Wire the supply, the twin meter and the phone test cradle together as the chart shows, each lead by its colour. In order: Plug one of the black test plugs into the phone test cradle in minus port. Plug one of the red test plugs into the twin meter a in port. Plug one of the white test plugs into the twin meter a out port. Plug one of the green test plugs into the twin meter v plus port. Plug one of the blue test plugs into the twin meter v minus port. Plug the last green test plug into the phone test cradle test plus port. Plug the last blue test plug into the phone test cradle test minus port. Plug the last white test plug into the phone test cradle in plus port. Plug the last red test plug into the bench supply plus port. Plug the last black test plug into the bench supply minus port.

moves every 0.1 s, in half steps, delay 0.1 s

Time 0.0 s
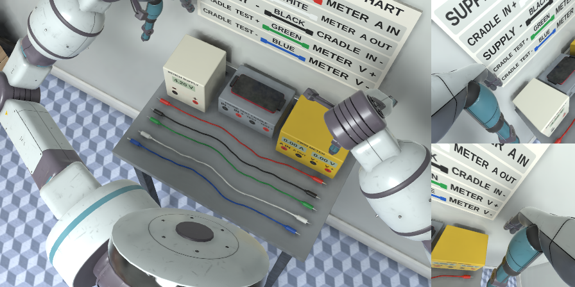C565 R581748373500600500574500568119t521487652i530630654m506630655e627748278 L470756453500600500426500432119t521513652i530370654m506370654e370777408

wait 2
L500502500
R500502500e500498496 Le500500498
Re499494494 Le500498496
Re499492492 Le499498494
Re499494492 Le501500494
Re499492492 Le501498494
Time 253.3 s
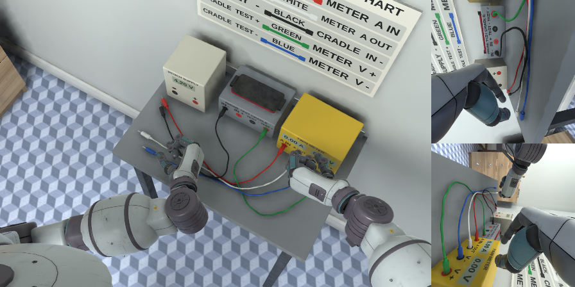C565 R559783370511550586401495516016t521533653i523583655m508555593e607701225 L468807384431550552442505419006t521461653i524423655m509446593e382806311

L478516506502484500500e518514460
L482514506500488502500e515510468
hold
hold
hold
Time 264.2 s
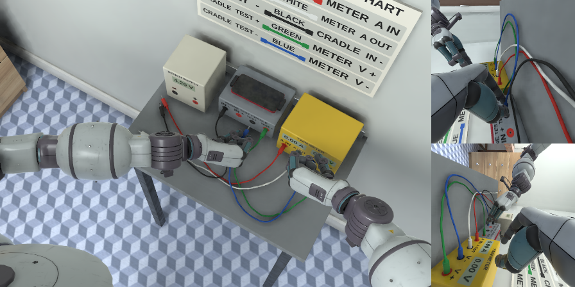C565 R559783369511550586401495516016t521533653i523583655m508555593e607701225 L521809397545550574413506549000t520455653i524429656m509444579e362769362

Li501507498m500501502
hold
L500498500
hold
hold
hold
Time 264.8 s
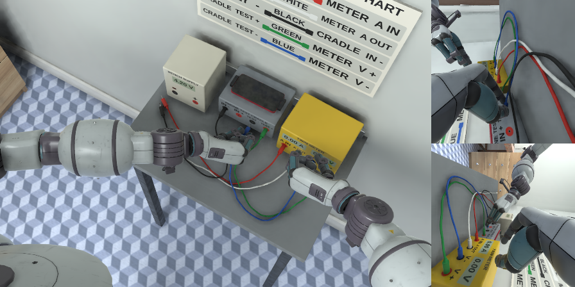C565 R559783370511550586401495516016t521533653i523583655m508555593e607701225 L521810397545550573413506549000t520455653i524429656m509445581e362769362

L500500502
hold
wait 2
L502500500
L504500500500498500500
L504500502500496500500
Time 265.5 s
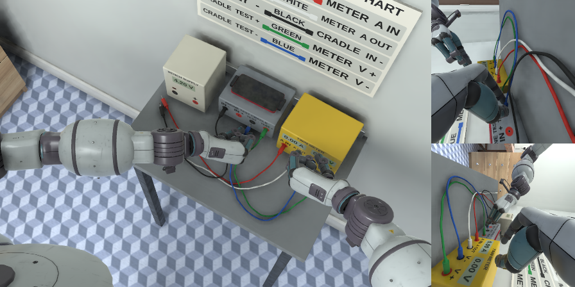C565 R559783370511550586401495516016t521533653i523583655m508555593e607701225 L522809398545550574413506549000t520455653i524429656m509445581e363769362

L504500502500496500500
L504498502
L504498502500498500500
L504500504
hold
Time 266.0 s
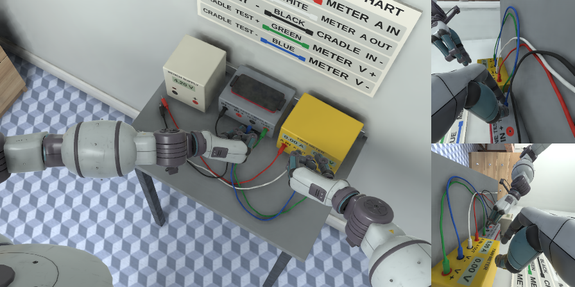C565 R559783370511550586401495516016t521533653i523583655m508555593e607701225 L523809398543551575412507547000t520455653i524429656m509445581e364771361

L502498504
L502500504t501493499
L502500504
L504500504
hold
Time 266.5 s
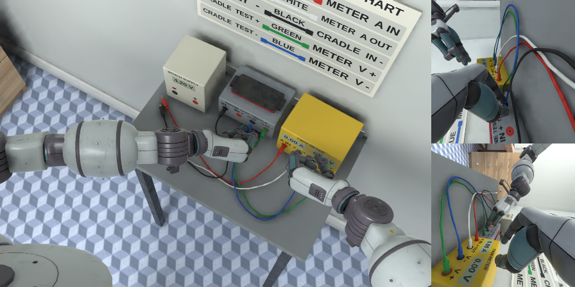C565 R559783369511550586401495516016t521533653i523583655m508555593e607702225 L523809399543551575412507547000t521454654i524429656m509445581e365771362

L502500504t500493498
L503500506t500492497i501509497
L503500508t500491497i502510497m500499499
L500502500t500489496i502512496m500499498
hold
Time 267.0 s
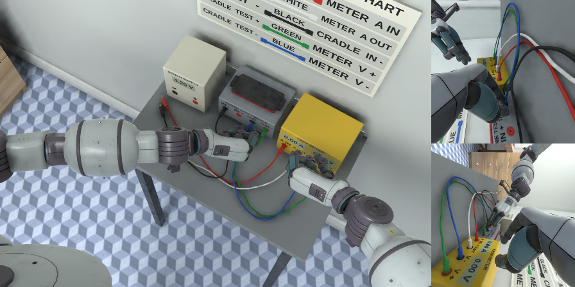C565 R559783369511550586401495516016t521533653i523583655m508555593e607701225 L523809399543551575412506547000t521454653i525429656m509444580e365771362

hold
Lm500500499
hold
L500500500
Lt501492498i501508498
L500500502
